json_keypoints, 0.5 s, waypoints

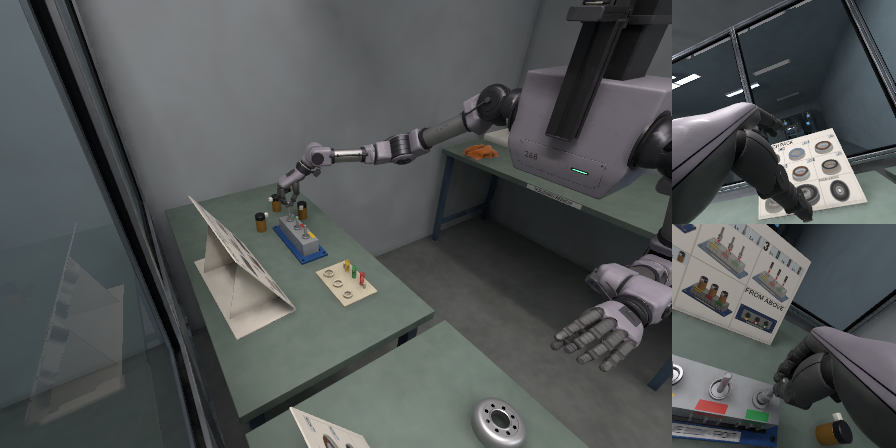R 521 -693 142, 9 2 -100, 96 -26 8, 0, tips 15 38 124, 21 52 125, 5 55 125, -12 43 55, -28 40 51. L 411 263 280, 78 -24 -58, -62 -22 -75, 96, tips 15 12 123, 26 -105 124, 5 -106 125, -16 -106 122, -40 -102 103. Base. Camera 960 384 786, -44 -72 -54, -85 52 0
{"right": {"points": [510.8, -695.4, 261.9, 511.3, -690.8, 141.5, 530.7, -696.0, 143.1], "thumb": [15.2, 38.3, 123.7], "index": [20.9, 52.4, 125.3], "middle": [5.0, 54.5, 125.5], "ring": [-11.8, 43.2, 55.5], "little": [-27.8, 40.4, 50.7]}, "left": {"points": [317.0, 291.2, 348.8, 375.0, 249.9, 236.1, 446.9, 275.7, 323.4], "thumb": [15.0, 12.0, 123.1], "index": [25.9, -105.4, 124.4], "middle": [5.0, -106.2, 125.3], "ring": [-16.1, -106.3, 121.7], "little": [-39.7, -102.0, 103.2]}, "base": [0.0, 0.0, 0.000]}

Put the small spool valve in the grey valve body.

{"right": {"points": [511.5, -695.6, 249.6, 512.1, -691.1, 129.3, 531.4, -696.3, 130.9], "thumb": [16.2, 50.8, 119.0], "index": [20.9, 48.2, 123.9], "middle": [5.0, 46.5, 121.6], "ring": [-11.6, 43.3, 55.5], "little": [-27.4, 39.7, 51.4]}, "left": {"points": [317.2, 291.1, 348.9, 375.2, 249.9, 236.2, 447.1, 275.6, 323.5]}}
